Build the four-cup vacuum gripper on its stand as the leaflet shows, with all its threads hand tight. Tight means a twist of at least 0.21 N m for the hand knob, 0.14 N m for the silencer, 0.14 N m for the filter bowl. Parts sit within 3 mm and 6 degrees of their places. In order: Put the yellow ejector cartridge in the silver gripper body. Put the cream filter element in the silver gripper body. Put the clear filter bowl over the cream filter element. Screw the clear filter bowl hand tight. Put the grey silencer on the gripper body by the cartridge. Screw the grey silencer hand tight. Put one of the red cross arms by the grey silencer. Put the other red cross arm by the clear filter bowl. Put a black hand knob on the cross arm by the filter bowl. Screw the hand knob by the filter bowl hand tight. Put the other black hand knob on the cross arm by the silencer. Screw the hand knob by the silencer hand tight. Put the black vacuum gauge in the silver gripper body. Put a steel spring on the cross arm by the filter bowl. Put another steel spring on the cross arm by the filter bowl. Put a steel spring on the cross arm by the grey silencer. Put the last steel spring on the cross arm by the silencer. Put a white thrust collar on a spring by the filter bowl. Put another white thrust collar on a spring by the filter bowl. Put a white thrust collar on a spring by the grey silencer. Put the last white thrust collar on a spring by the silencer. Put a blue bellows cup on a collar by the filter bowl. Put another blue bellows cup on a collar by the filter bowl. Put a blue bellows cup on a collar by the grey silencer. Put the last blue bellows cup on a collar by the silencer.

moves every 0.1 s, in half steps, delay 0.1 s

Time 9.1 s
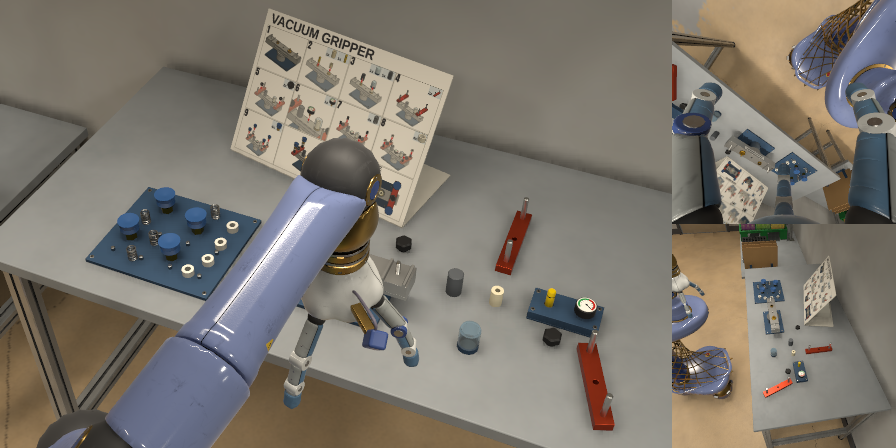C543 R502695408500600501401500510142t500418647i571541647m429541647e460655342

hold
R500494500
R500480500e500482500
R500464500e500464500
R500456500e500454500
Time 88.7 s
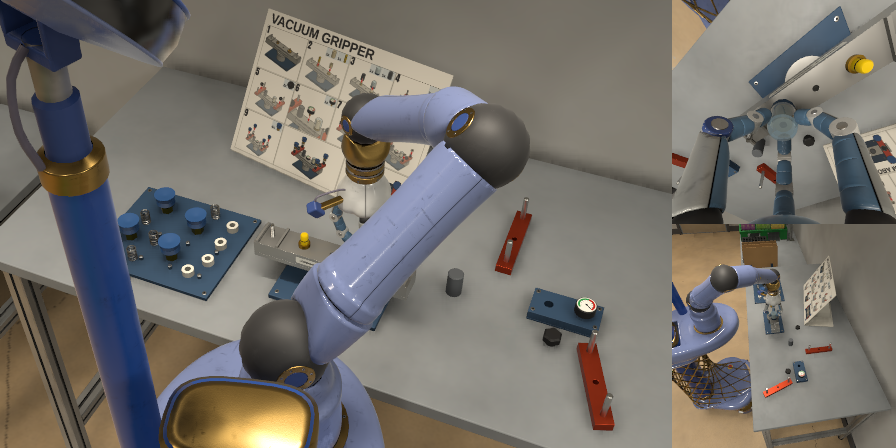C543 R515753510501600499499501600029t500475647i519511647m481512647e543652445

R500500500502530499500
R500500500502532499500t500507497i490495495m510492495
R500500500500526500500t500507498i491496496m509493496
R500498500500514500500
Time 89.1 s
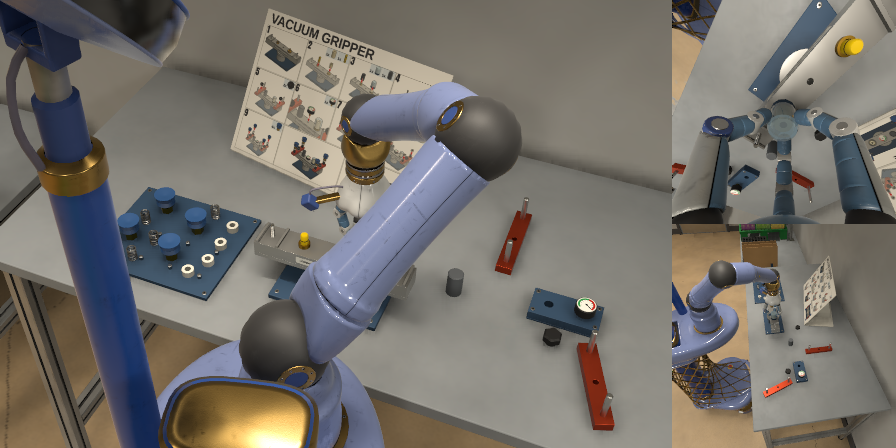C543 R515753510501600500522500598029t500476647i518511647m480512647e541649445

R500498500500504500500
hold
hold
R500500500500514500500
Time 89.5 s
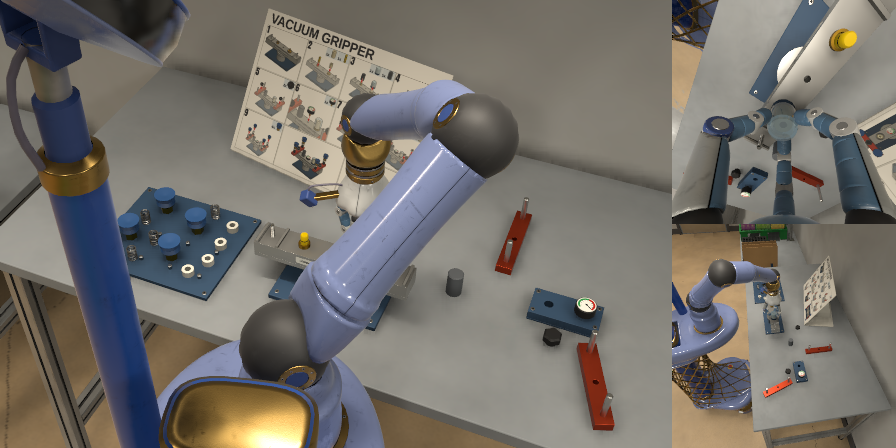C543 R515753510501600499527501596029t500476647i518511646m480512647e540649445

R500500500500546500500
R500500500500572500500
R500500500502582499500
R500500500502582499500t500508497i490495496m511491495
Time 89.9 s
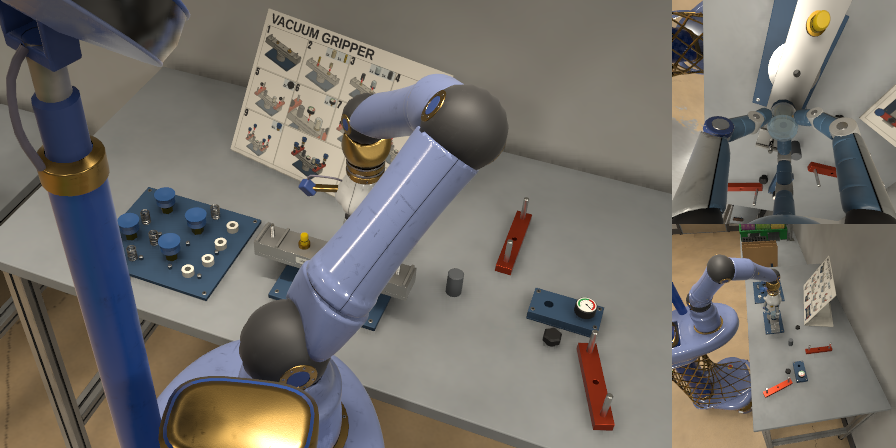C543 R515753509501600499560501580029t500476647i518511646m480512647e537646446

R499500498500582500500i489495495m512491494
R500498500500582500500t500509497i488494495
R500498500502582499500
R499498498502582499500
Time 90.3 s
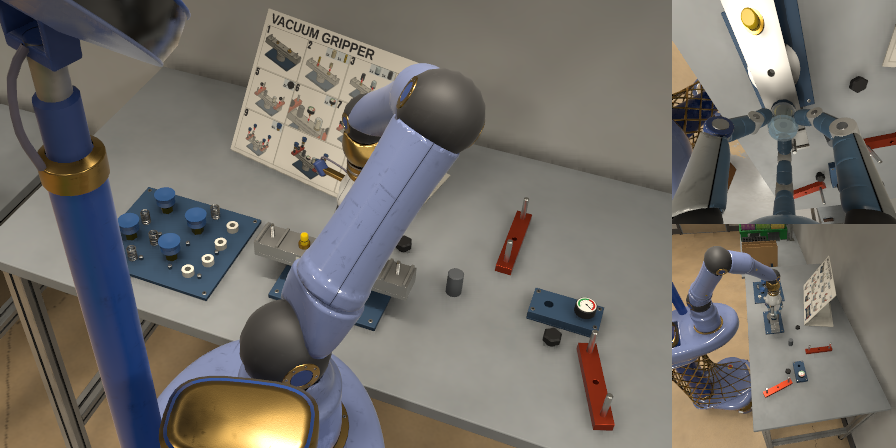C543 R515753508500600499595500531029t500476647i518511646m480512647e530642447

R499498498500582500500
R499498498500582500500
R500498500500584500500
R500498500500584500500
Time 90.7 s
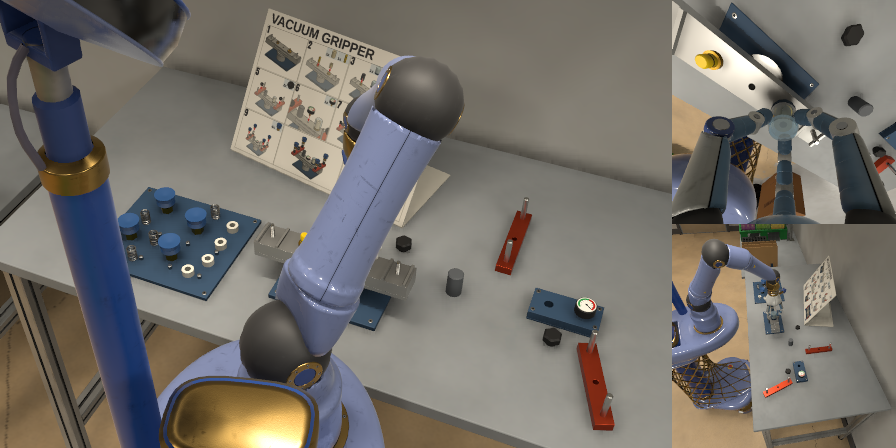C543 R514753508500600499596500471029t500477647i519511647m481512647e524638447

R499498498500580500500
R499498498501580498500
R499498498499566498500
R500498500500536500500
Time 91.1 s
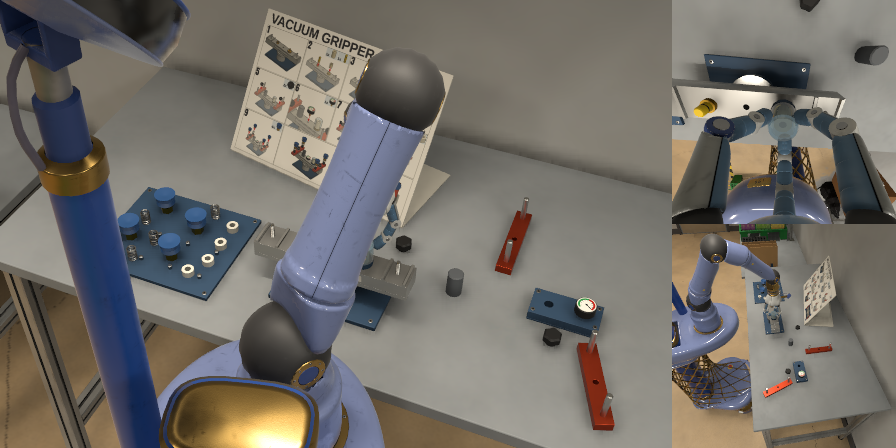C543 R514753508500600500564500423029t500476647i519511647m481512647e519636448

R500498500500510500500i487495494m512490493
Rt500506498i490497496m508492496
hold
R500500500500500500500t500503499i495498498m505496498
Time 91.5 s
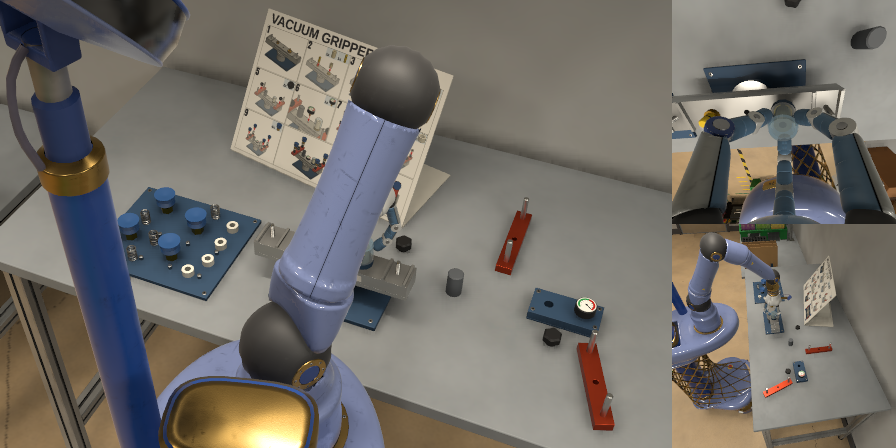C543 R514753508500600500556500417029t500476647i518511647m480512647e517636449

Rt500501500i500499500m501500500
Rt500499500i501500500m500501500
Rt500498500i501501500m499501500
Rt500498500i502501500m498501500
Rt500497500i502501500
Ri503501500m497501500
Rt500499499i503501499m498500499
hold
Ri501501500
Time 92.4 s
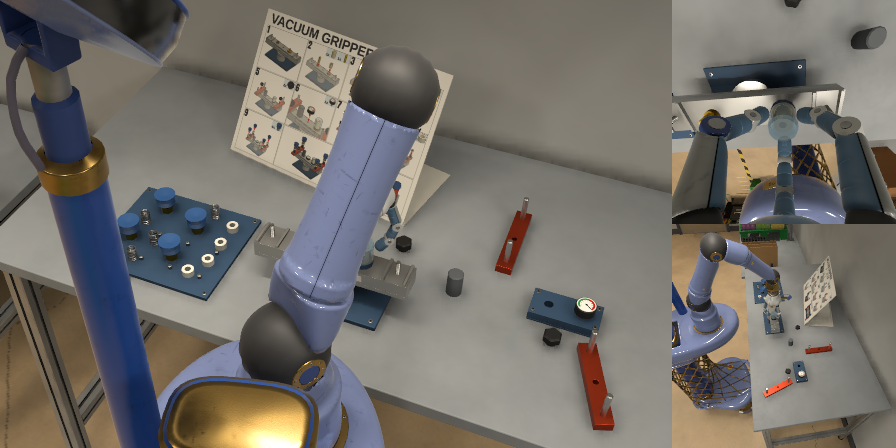C543 R513753508500600500556500417038t500472647i523513647m476514647e518636449

hold
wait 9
R500500500500488500500
R500500500500464500500
R500498500500444500500
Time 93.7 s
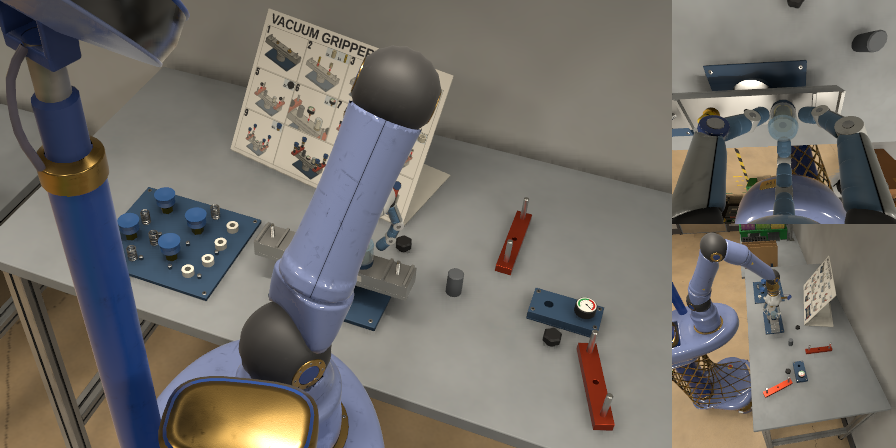C543 R514753508500600500561500421039t500472646i524514647m476514647e518636449

R499498498500438500500
R498500499500436500500
R498500501498436501500
R500500500498438501500
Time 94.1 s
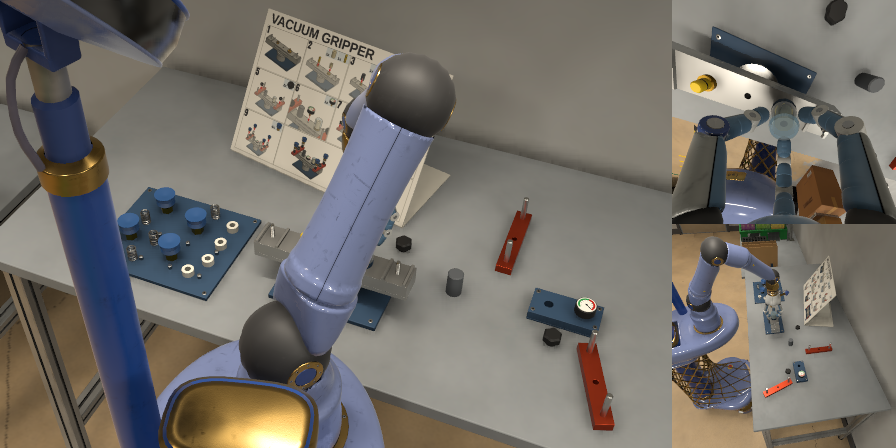C543 R514753507500600499590500457039t500472646i524514647m476514647e522637447

R500500500500438500500
R500500500500438500500
R500500500500438500500
R500500500501436502500
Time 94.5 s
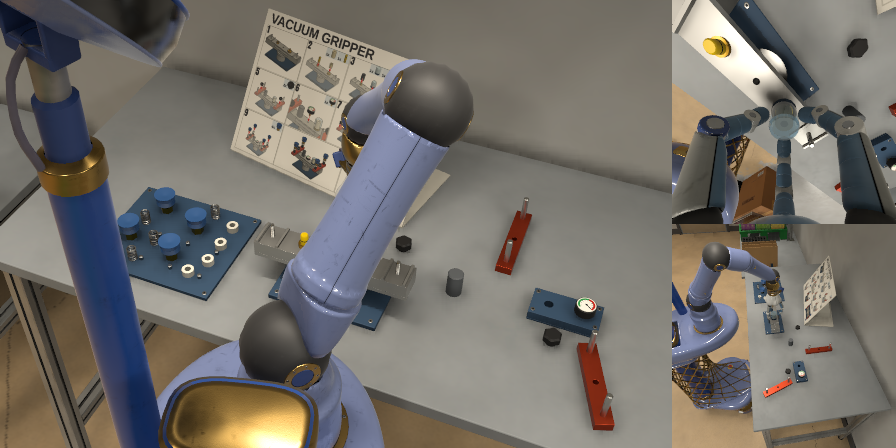C543 R515753508500600499600500501039t500472646i524514647m476514647e527640447

R500500500499438502500
R500500500498438501500
R500500500500438500500
R499500498500438500500
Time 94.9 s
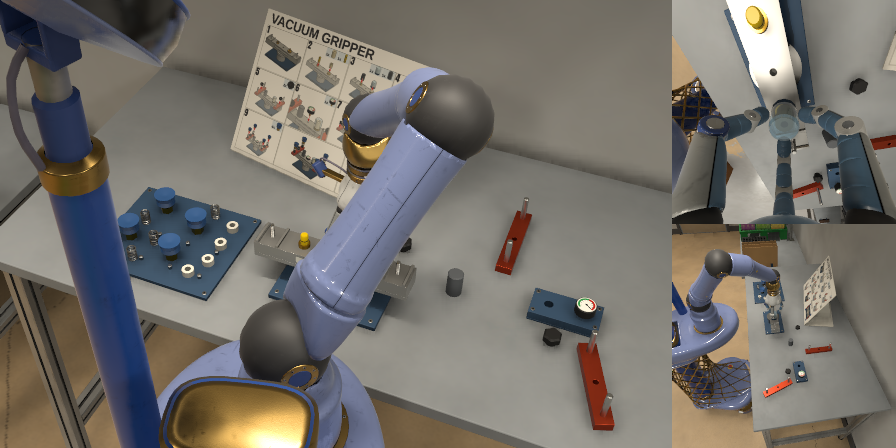C543 R515753508500600499589500546039t500472646i524514647m476514647e533643446

R500500500500438500500
R501500502500436500500
R500500500500438500500
R500500500500438500500
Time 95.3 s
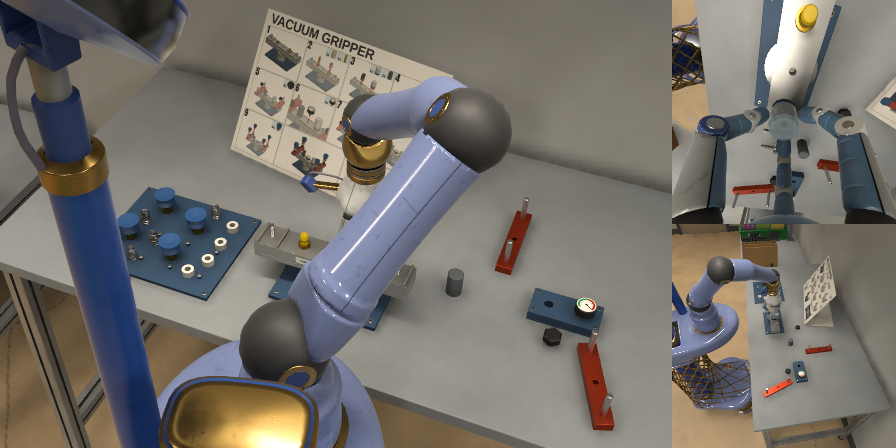C543 R515753509501600499559500581039t500472646i524514647m476514647e538647445

R500500500500438500500
R500500500498436501500
R500500500498438501500
R501500502500438500500
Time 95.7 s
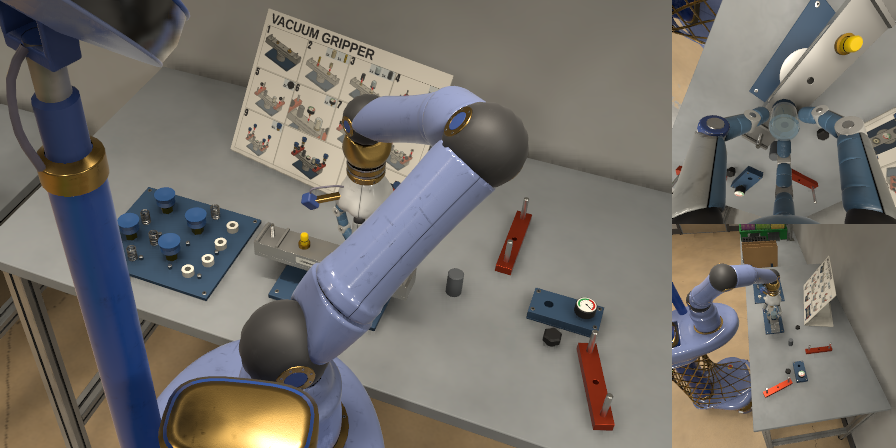C543 R515753510501600499516501599039t500472646i524514647m476514647e543651444

R500500500500438500500
R500500500500438500500
R502500499500438500500
R500500500500438500500
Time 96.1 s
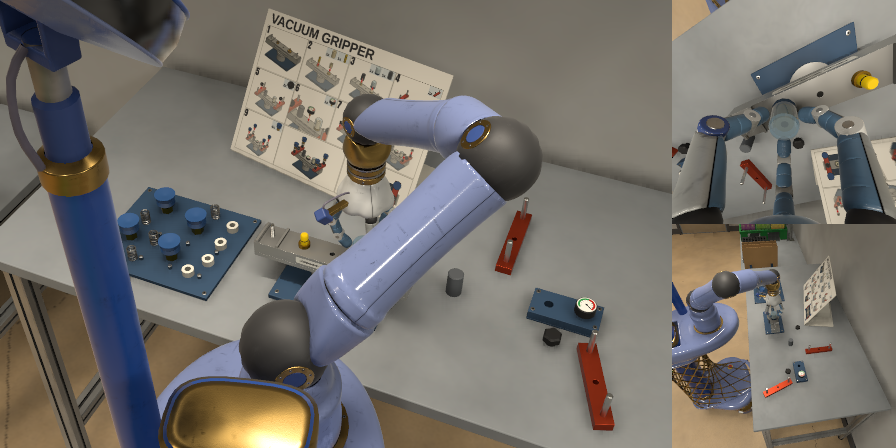C543 R515753510501600500471501596039t500472646i524514647m476514647e548656444

R500500500499448498500
R498500501500472500500
hold
hold
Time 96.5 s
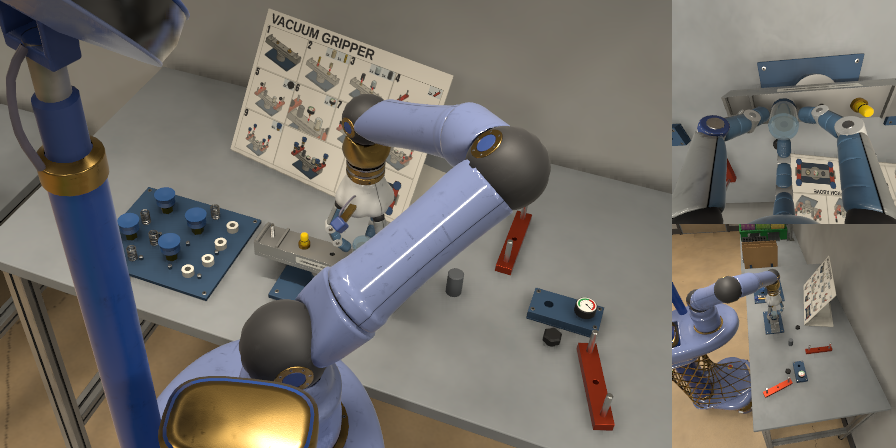C543 R514753511501600500443501582039t500472646i524514647m476514647e551659444

hold
hold
R499498498
hold
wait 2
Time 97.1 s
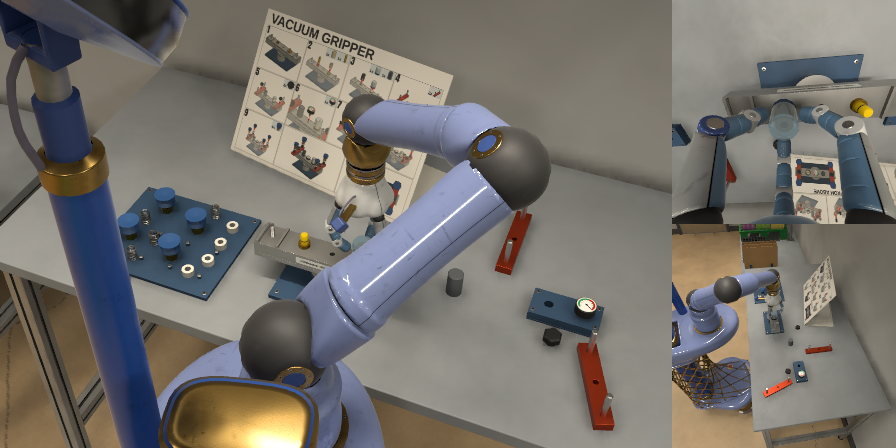C543 R514753510501600500444501583039t500472646i524514647m476514647e551659444

Rt500504500i495497500m504497500
hold
Rt500504500i495497500m504497500
Rt500499500m505498500
Rt500502499i496497498m504498498
Rt500506498i492495496m508496496
Rt500507498i491495496m508495496
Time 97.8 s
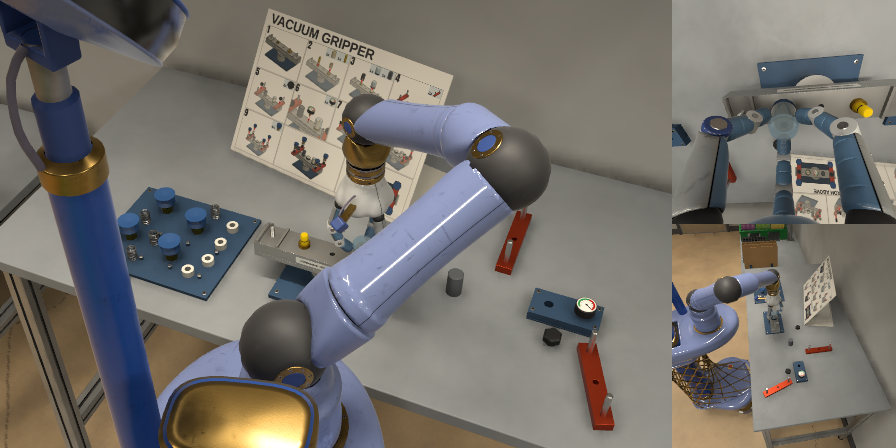C543 R514753510501600500444501583030t500475646i520511647m480511647e551659444

Rm508496497
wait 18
R500500500500516500500
R500500500500546500500
R500500500500570500500
R500500500500580500500i490496496m508494496
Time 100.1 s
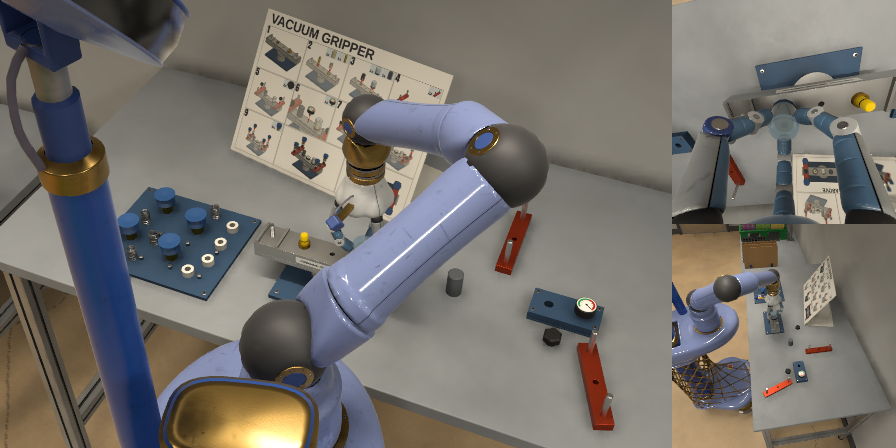C543 R515753510501600500457501590030t500477646i520511647m480512647e549657444

R500500500500582500500t500506497i489495495
R500500500500582500500t500507497i488495495m510493495
R500498500500582500500i488494495
R500498500502582499500
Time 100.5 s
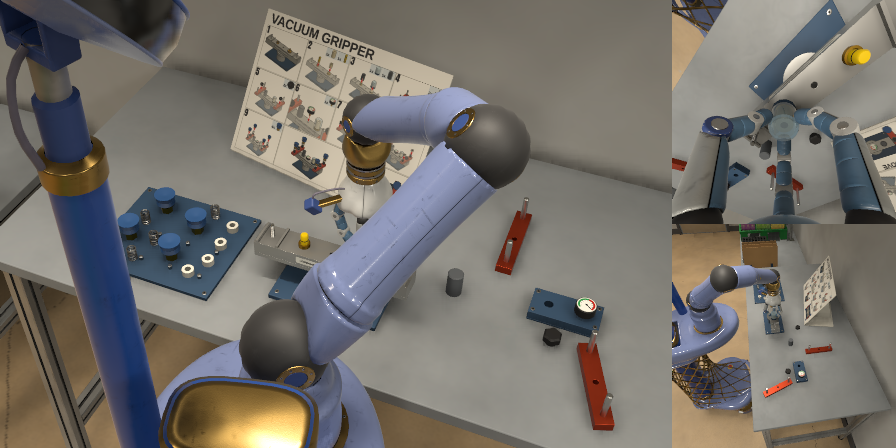C543 R515753510501600499515501599029t500477646i519511647m480512646e543651445

R500500500501582498500
R500498500500580500500
R500498500500582500500
R500498500500582500500
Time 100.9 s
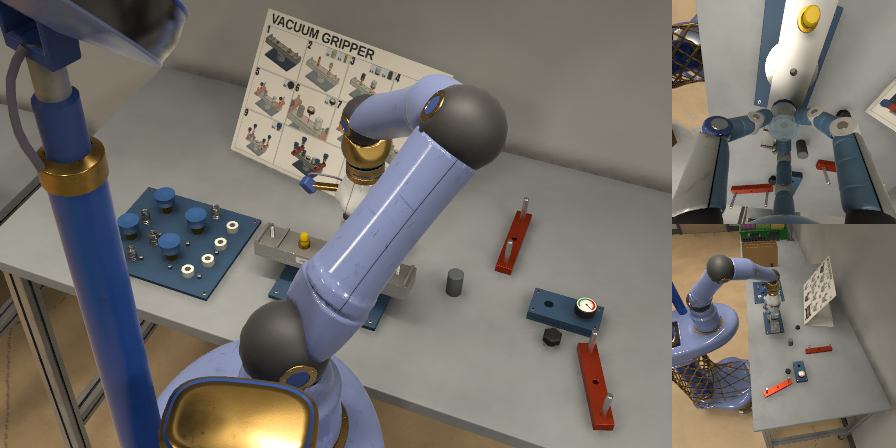C543 R515753509501600499568500574029t500477646i519510647m480511646e536646445

R500498500500580500500
R500498500500582500500
R500498500501582498500
R500498500501580498500
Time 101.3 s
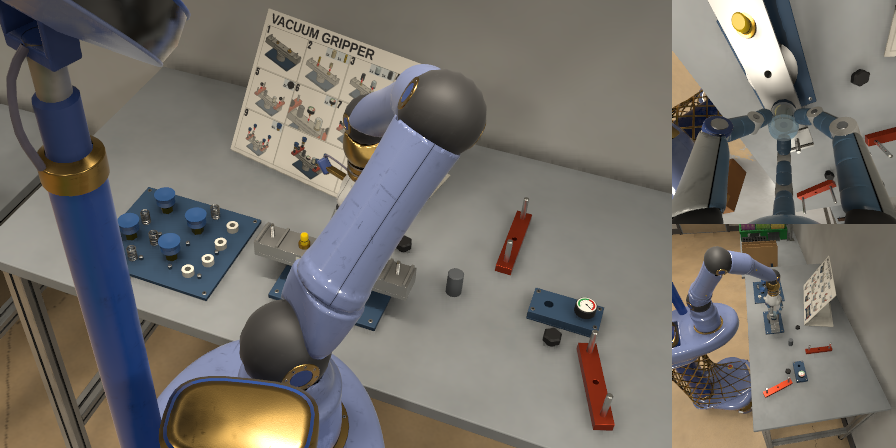C543 R515753508500600499598501522029t500477646i519510647m480511646e530641447

R500498500500580500500
R500498500500580500500i488496495
R500498500500580500500
R500498500502582499500
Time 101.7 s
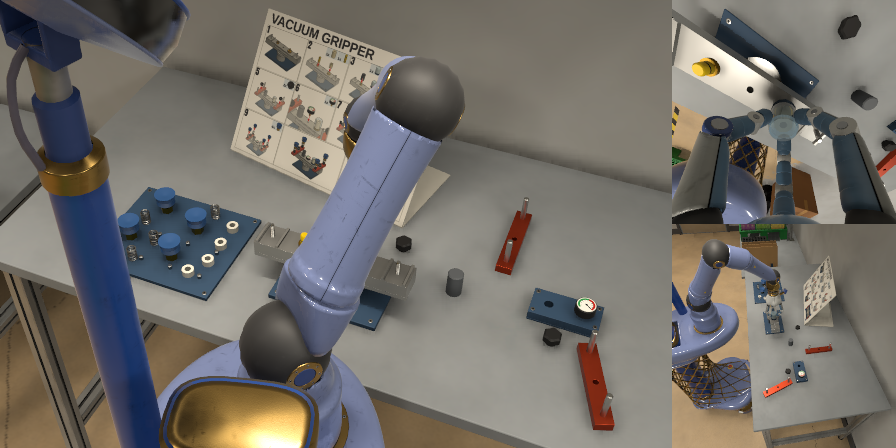C543 R514753508500600499593500464029t500477646i519510647m480511646e523638448

R500498500500582500500
R500498500500566500500
R500498500500534500500
hold
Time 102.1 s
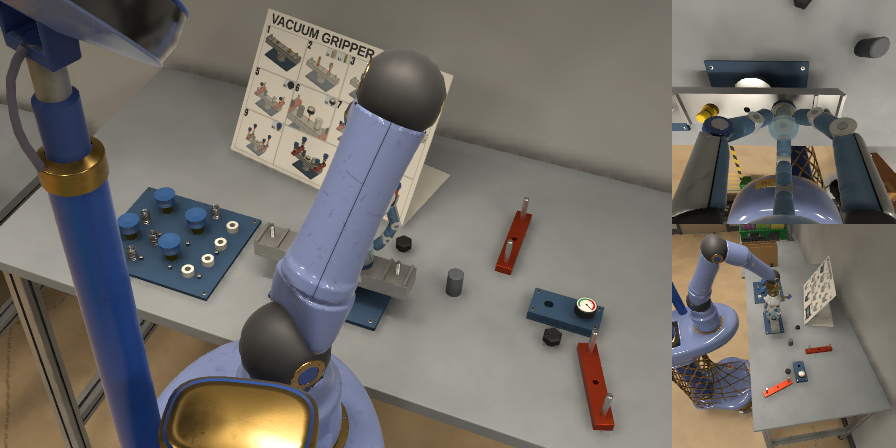C543 R513753508499600500560500420029t500477646i519511647m480512646e519636448

Rt500504499i492497497m507495497
hold
R500500500500500500500t500502499i495498498m504497498
Rt500501500i499500500m501500500
Rt500499500i501500500m499500500
Rt500499500i501501500m499501500
Rt500498500i502501500m498501500
hold
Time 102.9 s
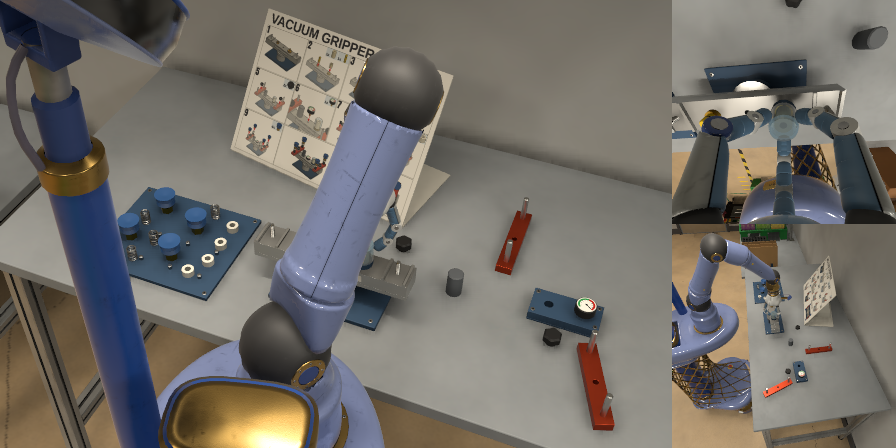C543 R513753508499600500556500417033t500475646i521512647m478513647e518636448

hold
Ri502501500
hold
Rt500499500
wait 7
R500500500500488500500
R500500500500464500500
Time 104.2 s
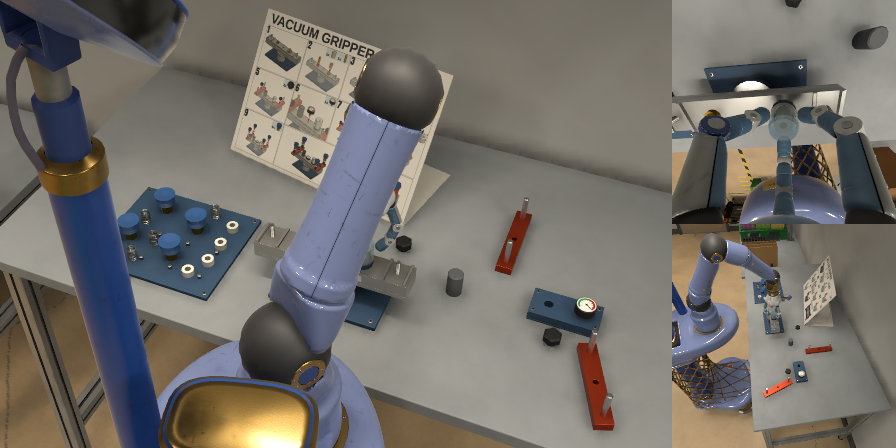C543 R513753508499600500557500418037t500473646i523513647m477513647e518636449

R500500500500446500500
R499498498500438500500
R499500498500436500500
R500500500500436500500
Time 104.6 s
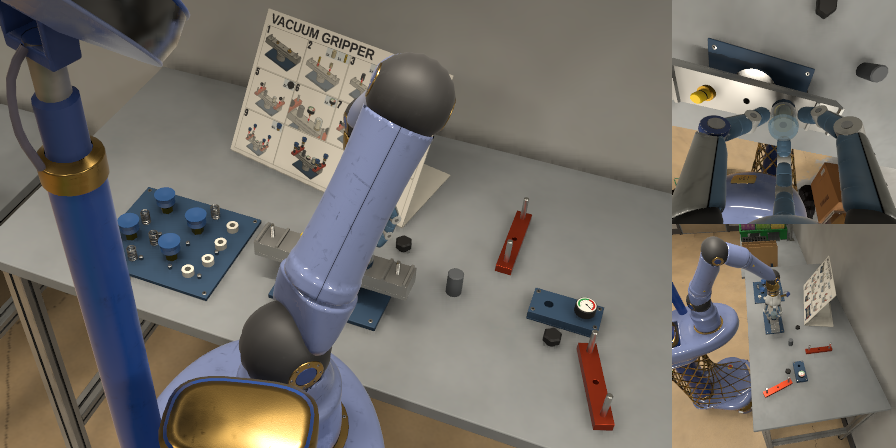C543 R514753508500600500584500446037t500473646i523513647m477513647e522637448

R500500500498438501500
R500500500498438501500
R500500500500438500500
R500500500500438500500
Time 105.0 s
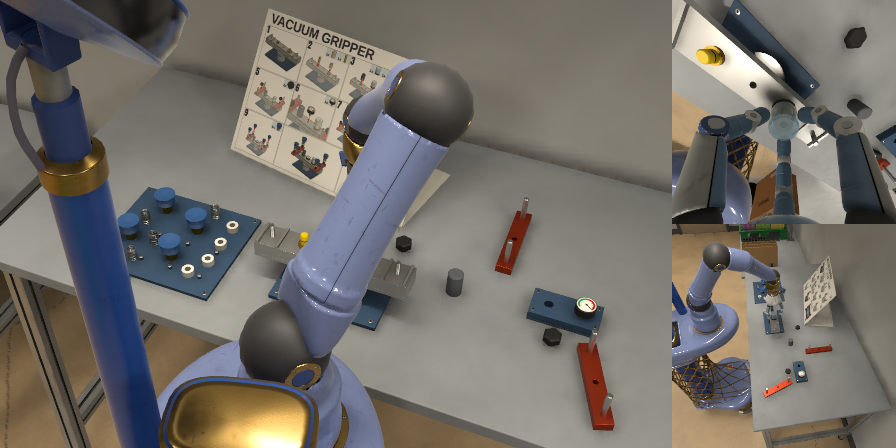C543 R515753508500600499599500489037t500473646i523513647m477513647e527640447

R500500500500436500500
R500500500498438501500
R498500501498438501500
R498498501501436502500
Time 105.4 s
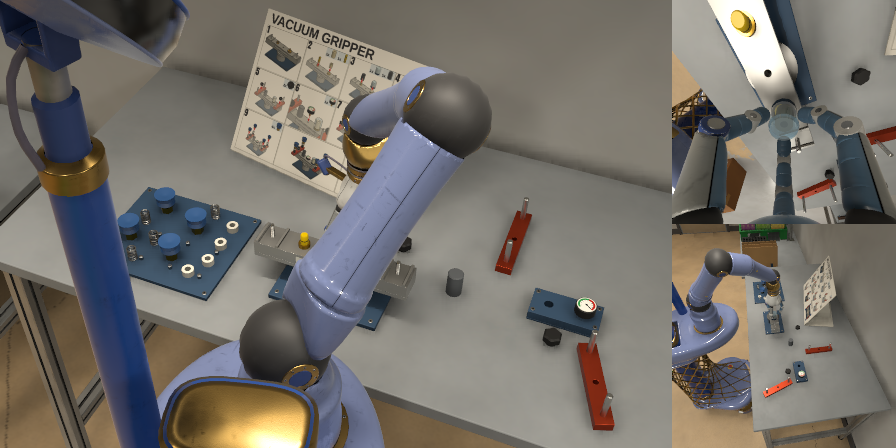C543 R515753508500600498594500535037t500473646i523513647m477513647e532643446

R500500500501438502500
R502500499500438500500
R500500500500438500500
R500500500500438500500
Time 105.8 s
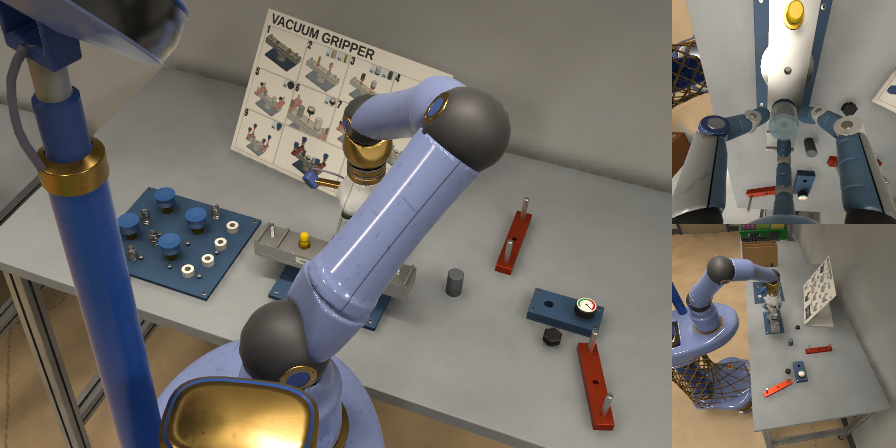C543 R515753509501600499568500574037t500473646i523513647m477513647e538647445

R500500500500438500500
R500500500498436501500
R498500501498436501500
R500500500500438500500
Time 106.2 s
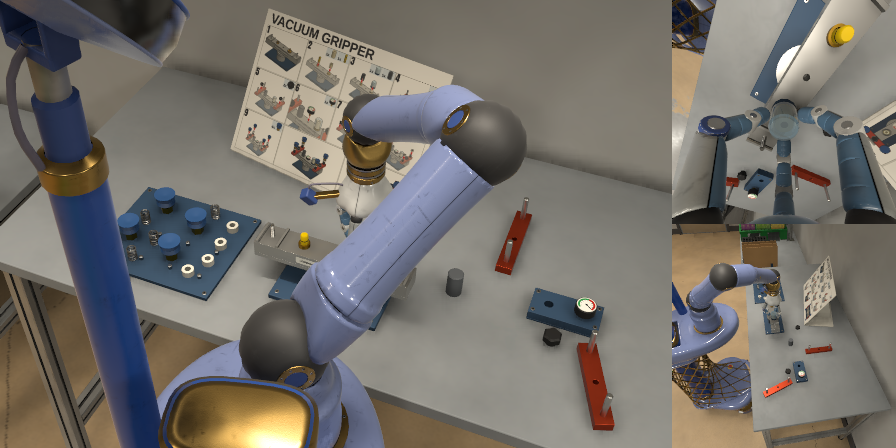C543 R515753509501600498528501596037t500473646i523513647m477513647e543651445

R500500500500438500500
R500500500499438498500
R500500500500436500500
R499500498500438500500
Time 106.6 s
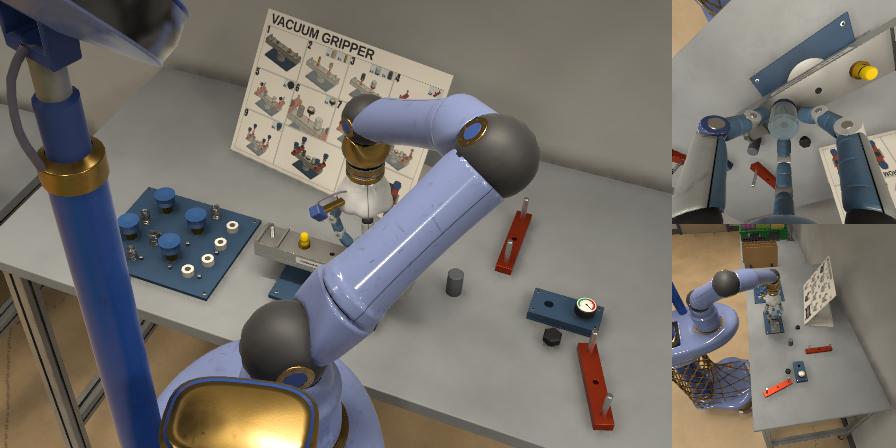C543 R515753510502600499482501598037t500473646i523513647m477513647e547655445

R501500498500438500500
R500500500500448500500
R501500502500474500500
R500500500
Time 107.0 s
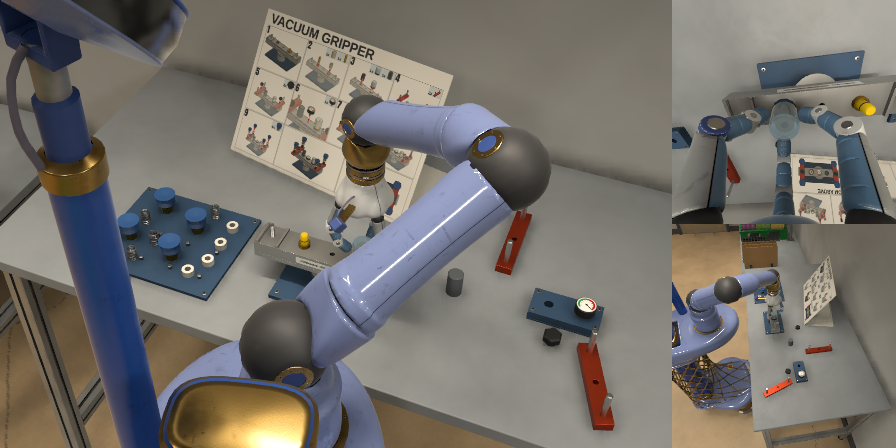C543 R515753510502600500445501583037t500473646i523513647m477513647e551659444

hold
R500500500500500500500
R500500500
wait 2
Rt500504501i495497500m505497500
hold
Rt500505500i495497500m505497500
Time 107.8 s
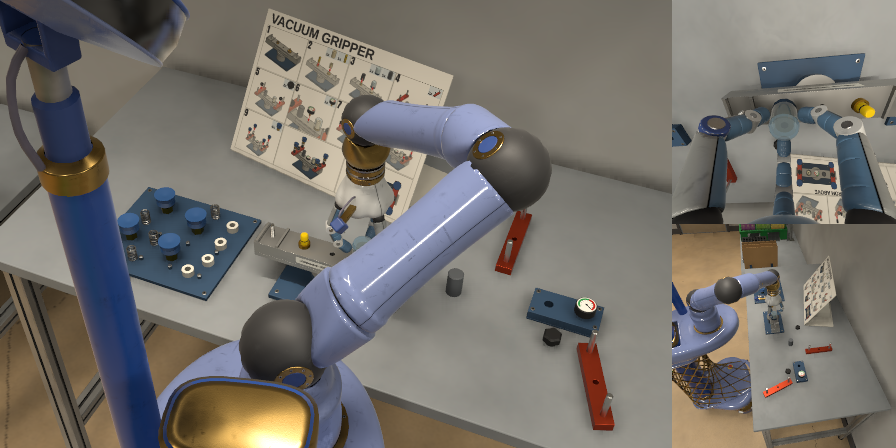C543 R515753510502600500444501583036t500474647i522513647m477513647e551660444

Rt500502499i498499499m501499499
Rt500505498i494496497m506497497
Rt500508497i489494495m510494496
Rt500511496i487492494m512493494
R500498500t500510496
Rt500508497i489494495m510494496
Rt500507497i491495496m508495496
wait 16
R500498500500514500500
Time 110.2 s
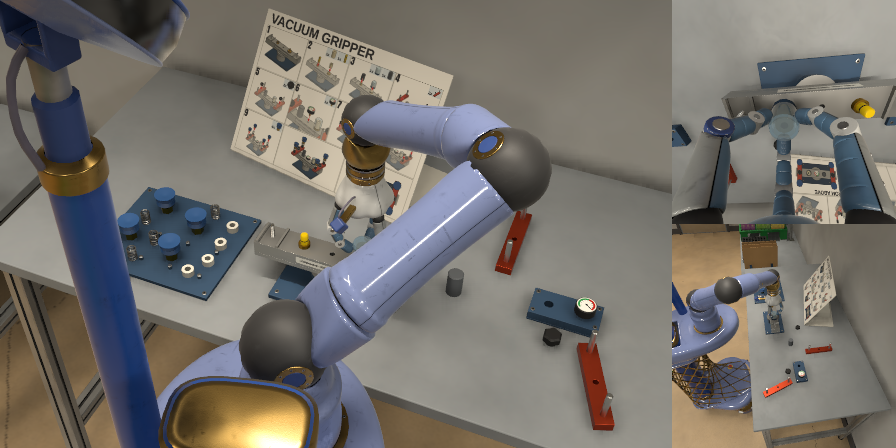C543 R514753510502600500444501583029t500477647i520511647m481511647e551660444

R500498500500546500500
R500498500500572500500
R500498500500580500500
R500498500500582500500t500508497i489495495m510494496
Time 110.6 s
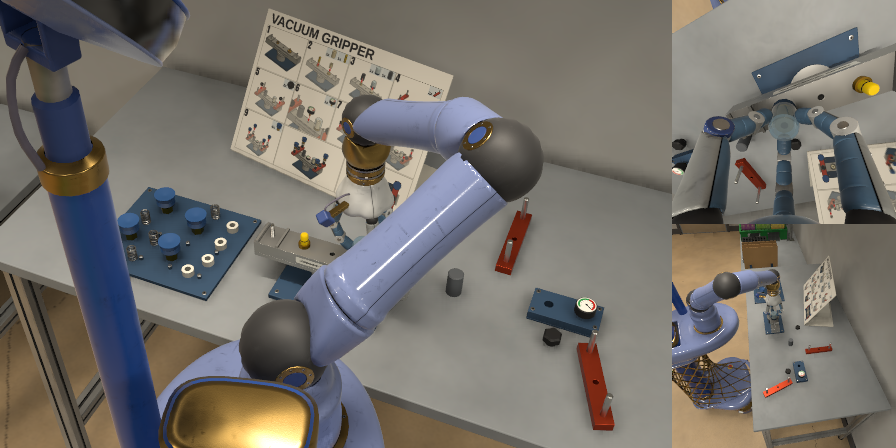C543 R515753510502600499478501597029t500477647i520511647m481511646e548656444

R500498500500582500500t500509496i487494494m511493495
R500498500500582500500
R500498500500582500500
R500498500501580498500
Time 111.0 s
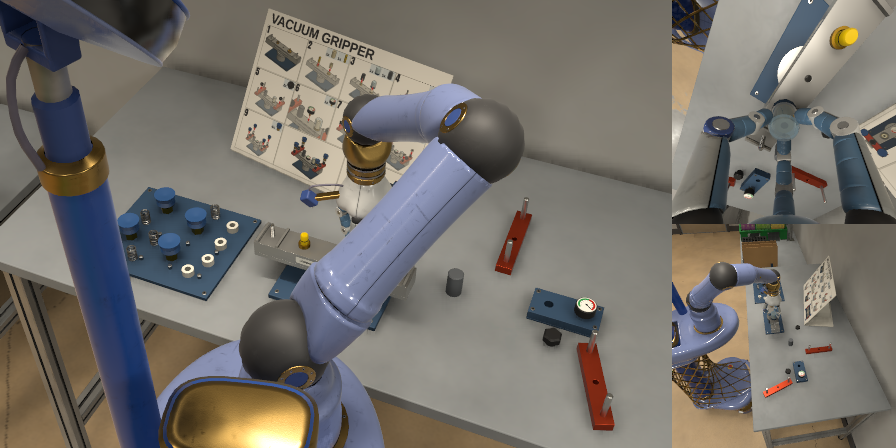C543 R515753509501600498537501593029t500477646i520511647m481511646e542650445

R500498500501580498500
R500498500500580500500
R500498500501582502500
R500498500500582500500
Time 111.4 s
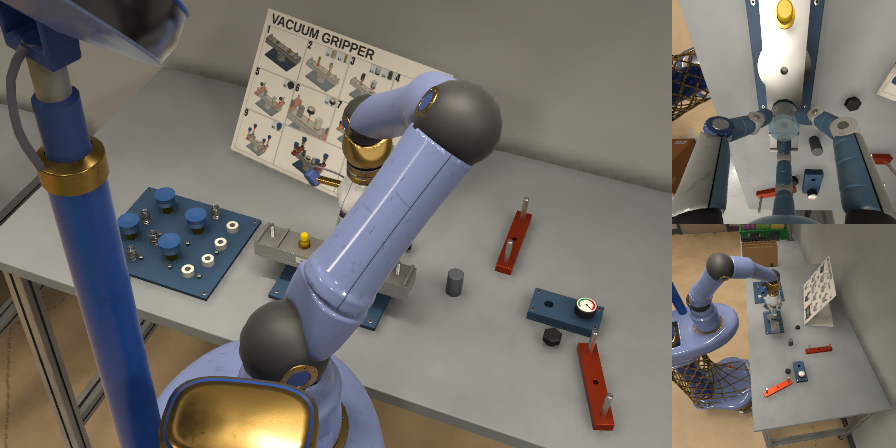C543 R515754508500600498583501556029t500477646i520511647m481511647e535645446

R500498500502582499500
R500498500502580499500
R500498500500580500500
R500498500500582500500
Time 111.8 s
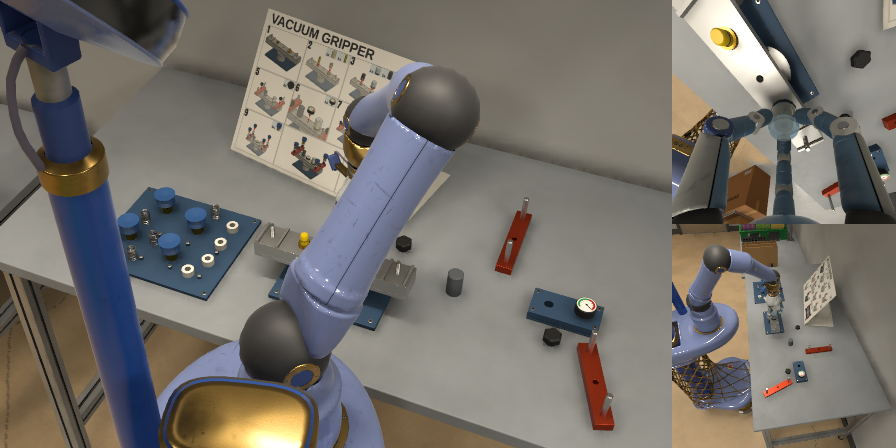C543 R515754508499600499600501500029t500477646i520511647m481511647e529641447

R500498500500582500500
R500498500500580500500
R500498500499580498500
R500498500499580498500
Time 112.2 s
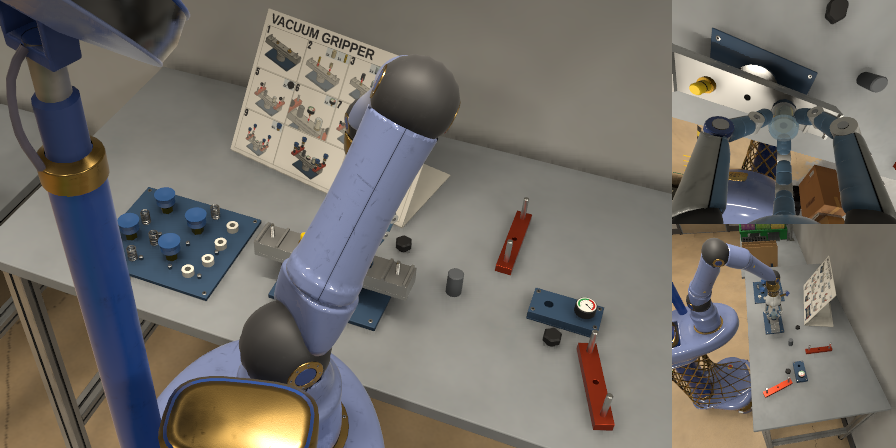C543 R514754508499600499583501444029t500477646i520511647m481511647e523638448

R500498500502566499500
R500498500502536499500
Rt500507498i489496496m509493496
Rt500506498i490497496m508494496
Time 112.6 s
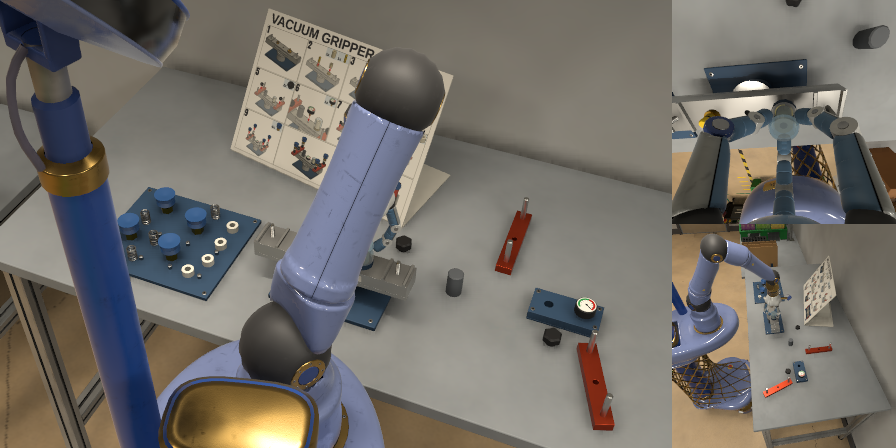C543 R513754508499600500556501417029t500477646i520511647m481511647e519636448

hold
R500500500500500500500t500504499i495498498m505496498
Rt500501500i500499500m501500500
Rt500499500i501500500m500501500
Rt500498500i501501500m499501500
Ri502501500m498501500
Rt500497500
Rt500499500m498501500
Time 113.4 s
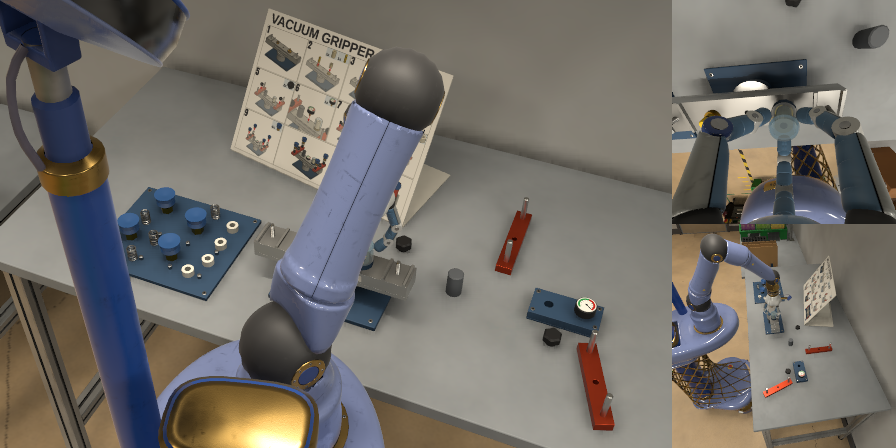C543 R513754508499600500556500417035t500474647i522512647m478513647e519636449

Ri502501500
hold
Rt500499500
Rt500499500
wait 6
R500500500500488500500
R500500500500464500500
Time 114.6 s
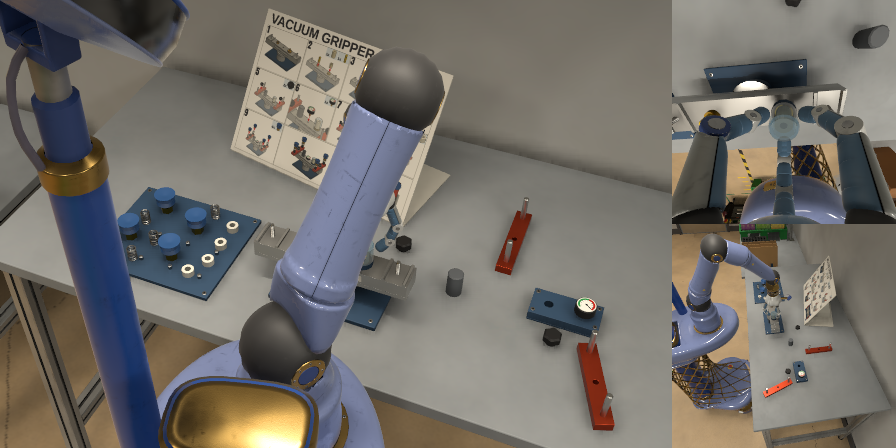C543 R513754508499600500556500417038t500473647i524513647m477514647e519636449

R500500500500446500500
R500500500500438500500
R499500498498436501500
R500498500498436501500
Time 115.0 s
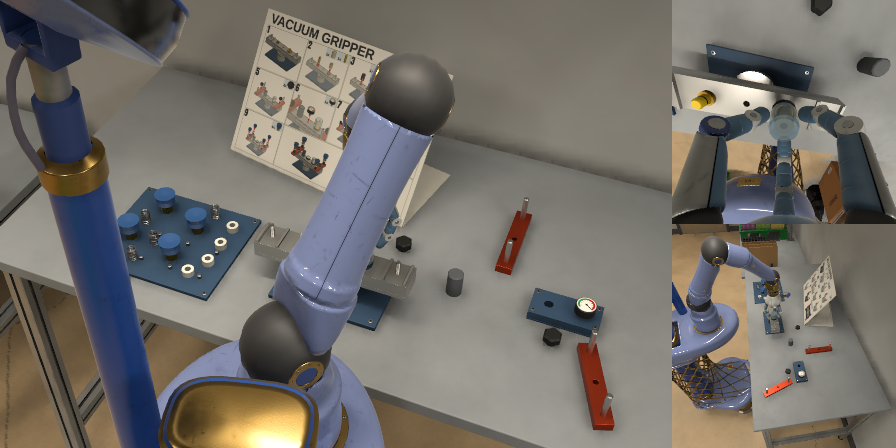C543 R514754508499600500580500441038t500473647i524513647m477514647e522638448

R500500500500436500500
R500500500500438500500
R500500500501438502500
R500500500501438502500
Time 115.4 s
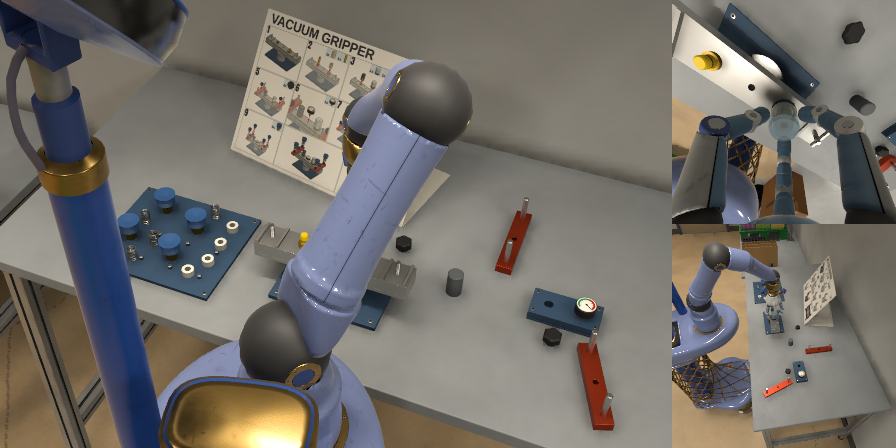C543 R514754508500600499599500483038t500473647i524513647m477514647e527640447

R500500500500438500500
R500500500500436500500
R500500500498436501500
R500500500498438501500
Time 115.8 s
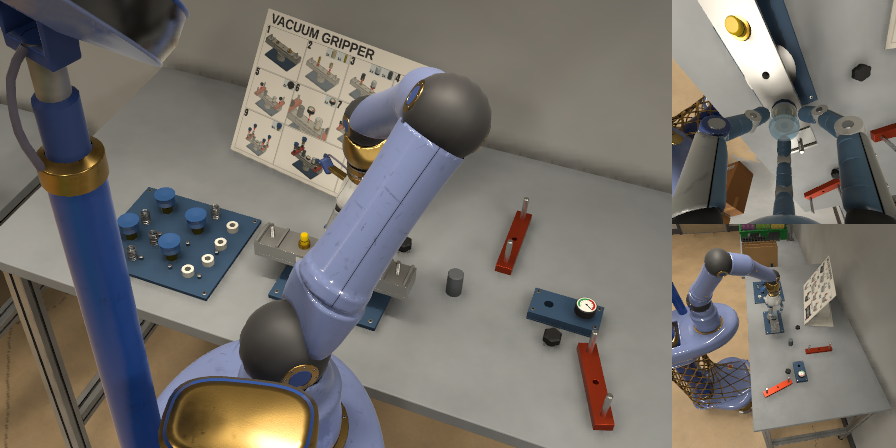C543 R515754508500600499596501529038t500473647i524513647m477514647e533643446

R500500500500438500500
R500500500500436500500
R500498500500438500500
R498500501500438500500
